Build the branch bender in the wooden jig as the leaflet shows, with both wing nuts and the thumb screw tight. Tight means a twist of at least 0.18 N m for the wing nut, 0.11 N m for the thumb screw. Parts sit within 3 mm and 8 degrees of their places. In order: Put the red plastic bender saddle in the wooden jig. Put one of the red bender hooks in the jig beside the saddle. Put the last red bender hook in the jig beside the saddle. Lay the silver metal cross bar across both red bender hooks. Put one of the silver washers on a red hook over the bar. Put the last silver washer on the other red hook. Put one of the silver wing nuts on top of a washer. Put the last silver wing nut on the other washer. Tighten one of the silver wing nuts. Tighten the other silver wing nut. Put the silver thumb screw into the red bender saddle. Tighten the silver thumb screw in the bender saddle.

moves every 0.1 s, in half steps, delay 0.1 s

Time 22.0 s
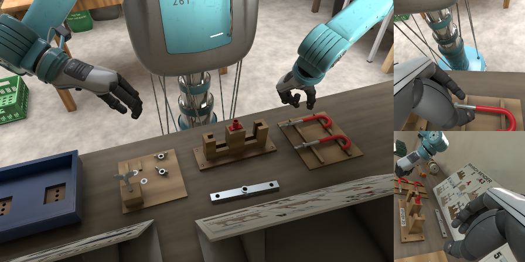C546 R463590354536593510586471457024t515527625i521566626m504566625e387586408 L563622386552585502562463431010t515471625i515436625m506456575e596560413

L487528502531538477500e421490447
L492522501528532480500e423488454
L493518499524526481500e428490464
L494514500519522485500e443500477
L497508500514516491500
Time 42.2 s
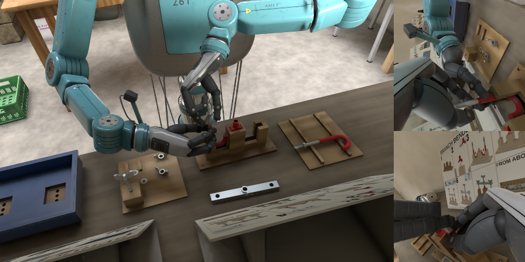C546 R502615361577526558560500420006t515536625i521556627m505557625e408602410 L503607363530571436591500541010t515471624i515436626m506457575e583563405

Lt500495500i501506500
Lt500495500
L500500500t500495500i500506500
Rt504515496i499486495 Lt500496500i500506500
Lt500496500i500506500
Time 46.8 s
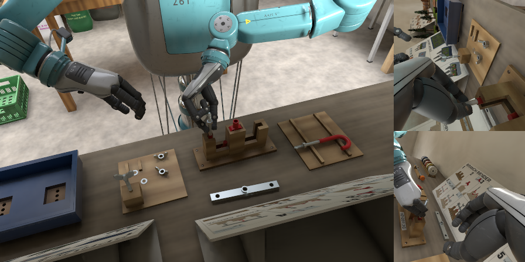C546 R464590354537592511585471456028t515525624i521568625m504568625e377573407 L503614362529571436591500541000t515463624i516445626m506456563e583566407

R497498500497498503500 L500504500
R500500500
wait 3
Lt501494498i501506498
Lt501500500i500501500
Lt500501500i500499500
Lt500502500i500499500
Lt500502500i500498500
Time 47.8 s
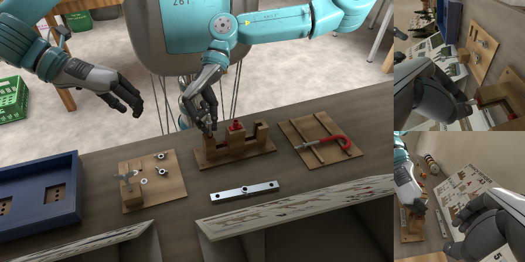C546 R463590354536593510586471457028t515525624i521568625m504568625e377573407 L503614362529571436591500541001t515465625i516443626m506456563e583566407

Lt500503500i500497500
Lt500506500i499493499m500500503
Lt500504500m500501504
Lm500501508
hold
L500498500t500501500i500498500
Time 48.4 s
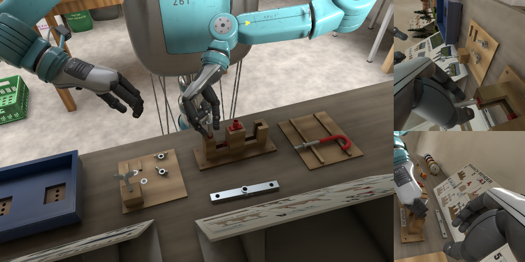C546 R463590354536593510586471457028t515525624i521568625m504568625e377573407 L503614362529571436591500541008t515470625i515436625m506457570e583566407

L499496502m500500502
L496490507m500500502
L495484512t500501500m500500502
L493478517m500500502
L489470522
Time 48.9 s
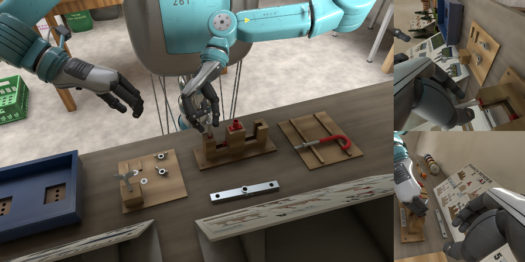C546 R463590354536593510586471457028t515525624i521568625m504568625e377573407 L502612364529571436591500541010t515471624i516435625m507457573e582566406

L489470522
L491476519
L495486512
L499494504
hold
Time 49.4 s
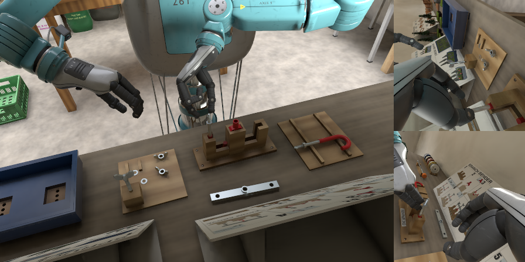C546 R463590354536593510586471457028t515525624i521568625m504568625e377573407 L500606369529571436591500541010t515471624i516435625m507457574e581564405

hold
L509492505502488504500
L523484510506474508500
L545486513511460512500e509506505
L566492510515448513500e515510510
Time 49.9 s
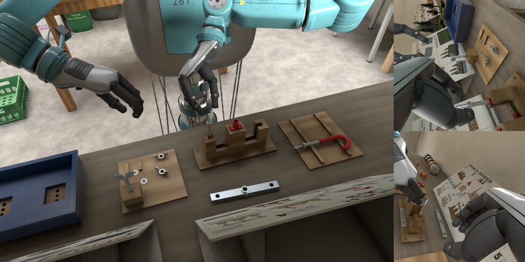C546 R463590354536593510586471457028t515525624i521568625m504568625e377573407 L505604371535576445583503556010t515471624i516435625m507457574e581565406

L588508503514440512500e527518521
L605526496512438508500e536522529
L613540490509440502500e540522533
L614548486506442500500e536522534
L611554483504444495500e530520532
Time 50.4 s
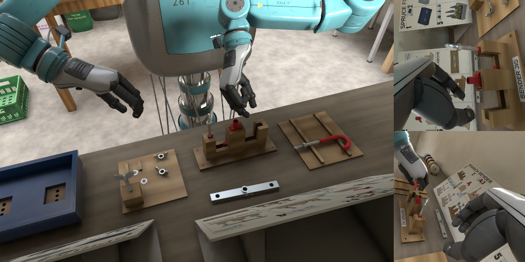C546 R463590354536593510586471457028t515525624i521568625m504568625e377573407 L536612370553582479537500593010t515471624i516435625m507457574e591570413

L609556482504444493500e522520527
L608558480502442489500e511520521
L602556481499442483500e499520513
L584546483497448482500
L564536487497456482500
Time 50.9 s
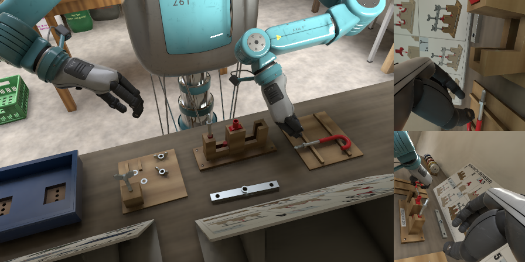C546 R463590354536593510586471457028t515525624i521568625m504568625e377573407 L562626367565575510487498599010t515471624i516435625m507457574e593576418

L542522492498468485500
L524512494498480490500
L510504498
L503502500500498497500
hold
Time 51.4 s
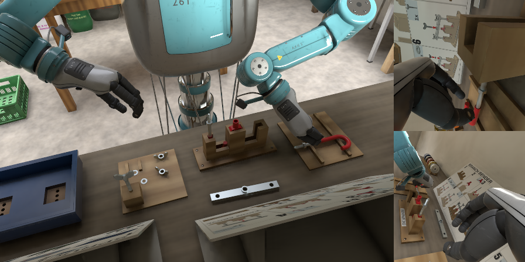C546 R463590354536593510586471457028t515525624i521568625m504568625e377573407 L567628367568571518474500597010t515471624i516435625m507457574e590578417

hold
L501506498
L504514498500498500500
L507522498
L507524501
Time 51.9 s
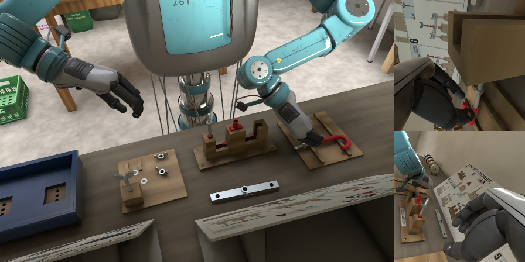C546 R463590354536593510586471457028t515525624i521568625m504568625e377573407 L568632366568571519473500596010t515471624i516435625m507457574e589579417

L509524502
L509520502
L504512501
L502506501
hold
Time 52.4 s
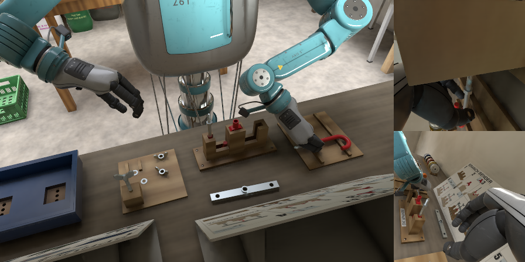C546 R463590354536593510586471457028t515525624i521568625m504568625e377573407 L569635367568571519473500596010t515471624i516435625m507457574e589581419

hold
Lt500497500i500501500
Lt500495500i500504500
Lt500495500
Lt500495500i500504500
Lt500495500i500504500
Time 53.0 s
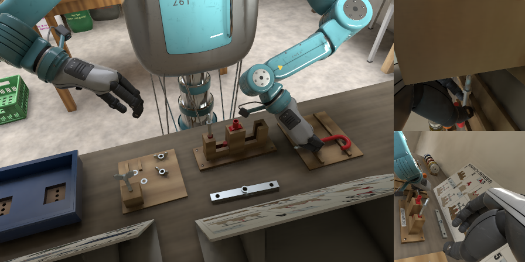C546 R463590354536593510586471457028t515525624i521568625m504568625e377573407 L569635367568571519473500596002t515465625i516439625m507457574e589581419

Lt500495500i500504500
Lt500495500i500504500
Lt500495500i501504500
Lt500498499i500502499
Lt501495498i501505498m500500499
Lt501491496i501509496m500500497
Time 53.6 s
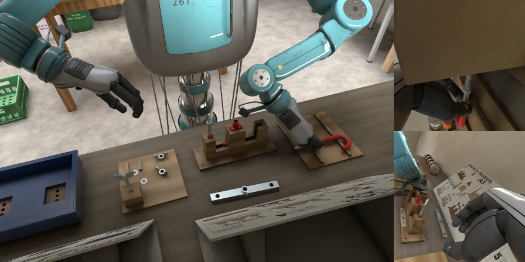C546 R463590354536593510586471457028t515525624i521568625m504568625e377573407 L569635367568571519473500596000t515461624i516443625m507457572e589581419

Lt501490496i502510497
Lm500500497
Lm500500497
Lm500500497
Lm500500497
hold
L501500498499500502500m500500497
L501496498498500506500
L503492500497500513500
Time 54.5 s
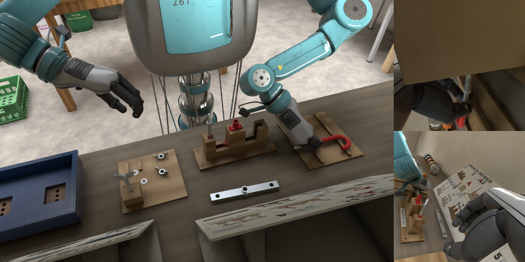C546 R463590354536593510586471457028t515525624i521568625m504568625e377573407 L569635367567572518473500596000t516461624i517443625m507457566e590580419

L504484501495500524500m500499498
L507478501491500532500e545482524
L509476502490500536500
L509474502490500539500m500499498
L510474504488500540500
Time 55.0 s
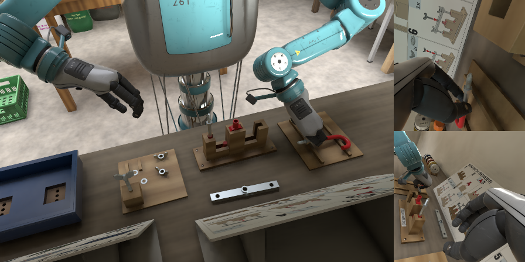C546 R463590354536593510586471457028t515525624i521568625m504568625e377573407 L570630367544589512473500596000t516461624i517443625m507455564e602577427

L511472502489500543500
L514472505489500546500
L514472505488500548500
L516472506486500549500e551468569
L517474505486500549500e547464571
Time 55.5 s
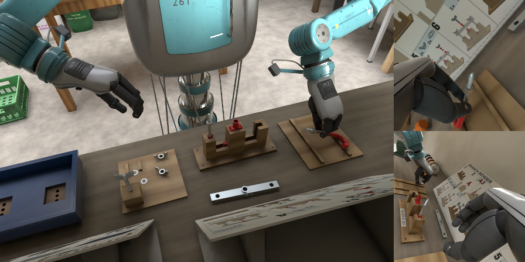C546 R463590354536593510586471457028t515525624i521568625m504568625e377573407 L572623367504600501473500596000t516461624i517443625m507455562e616571443

L519478506485500551500
L519480506485500553500
L522484506485500553500
L522490506485500553500
L522494506487500555500
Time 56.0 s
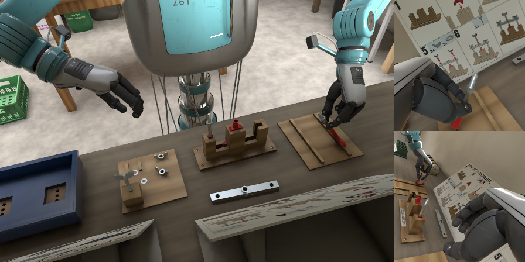C546 R463590354536593510586471457028t515525624i521568625m504568625e377573407 L575618368462592490473500596000t515461624i517443625m507455562e624562461

L519496506486500552500
L516490503487498542500
L511484502490500526500
L500476500495508509500
L489472498497518495500
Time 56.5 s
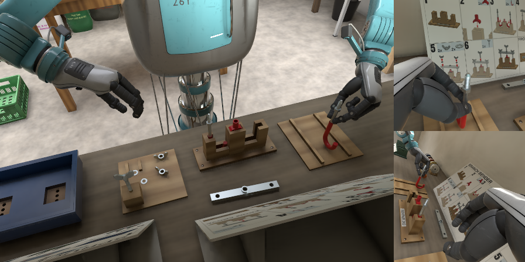C546 R463590354536593510586471457028t515525624i521568625m504568625e377573407 L578615369433572481474501597000t515461624i517443625m507455562e625558467

L474470496498530487500
L464468495497542482500t502491497
L456464496496548480500
L449464498497552482500
L442466497500554484500e486506437
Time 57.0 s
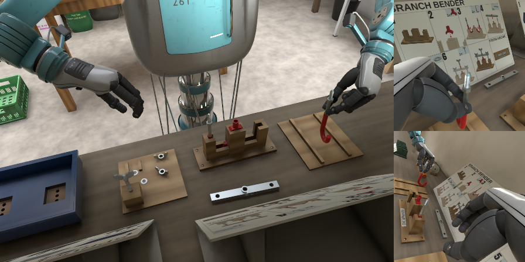C546 R463590354536593510586471457028t515525624i521568625m504568625e377573407 L568606369442581504512505599000t516461624i517443625m507455562e624559458

L440468495503554487500e481506428
L437470496505554491500e475508419
L435472496505556494500e468510416
L436474494507556498500e457508412
L436478494507554501500e450506411
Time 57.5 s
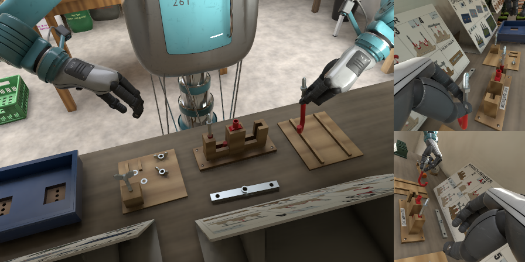C546 R463590354536593510586472457028t515525624i521568625m504568625e377573407 L554599369456585530555499583000t516461624i517443625m507455562e617561437

L437484496510554504500e442504412
L442488497513554506500
L449492495513550509500
L456498496515546510500
L466500497515538510500
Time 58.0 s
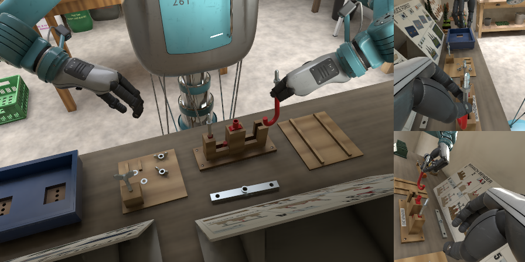C546 R463590354536593510586472457028t515525624i521568625m504568625e377573407 L539595369474577558590497544000t516461624i517443625m507455562e599563416

L474502499512530511500
L483502498508522507500
L490502499505514504500
hold
L499502502500502500500
